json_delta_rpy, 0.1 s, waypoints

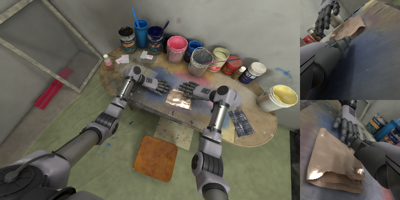R 622 -75 522, 9 17 -98, 24 95 19, 30, tips 56 104 74, 30 143 97, 5 154 102, -20 144 97, -44 122 85. L 597 159 464, 10 -29 -95, -26 92 -30, 29, tips 56 -104 74, 30 -142 98, 5 -155 101, -20 -143 99, -44 -122 85. Base. Camera 216 26 1198, 39 18 -91, 42 -91 0

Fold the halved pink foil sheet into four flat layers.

{"right": {"position": {"x": -26.6, "y": 9.7, "z": -20.0}, "rotation": {"roll": 3.6, "pitch": 1.9, "yaw": -0.7}, "grip": 0.30, "thumb": {"thumb_x": 0.6, "thumb_y": -0.2, "thumb_z": -0.1}, "index": {"index_x": -0.1, "index_y": 0.0, "index_z": 0.0}, "middle": {"middle_x": 0.0, "middle_y": -0.7, "middle_z": -0.5}, "ring": {"ring_x": 0.1, "ring_y": 0.2, "ring_z": 0.9}, "little": {"little_x": 0.5, "little_y": 0.0, "little_z": 0.1}}, "left": {"position": {"x": -4.1, "y": 4.1, "z": -11.8}, "rotation": {"roll": 3.6, "pitch": 1.7, "yaw": 0.6}, "grip": 0.15, "thumb": {"thumb_x": 0.0, "thumb_y": 0.6, "thumb_z": 0.0}, "index": {"index_x": -0.8, "index_y": 7.8, "index_z": 7.5}, "middle": {"middle_x": 0.0, "middle_y": 19.1, "middle_z": 17.1}, "ring": {"ring_x": 0.0, "ring_y": 1.4, "ring_z": 1.4}, "little": {"little_x": 0.1, "little_y": 0.0, "little_z": -0.1}}, "base": {"forward": 0.0, "left": 0.1, "turn_left": 0.0}}
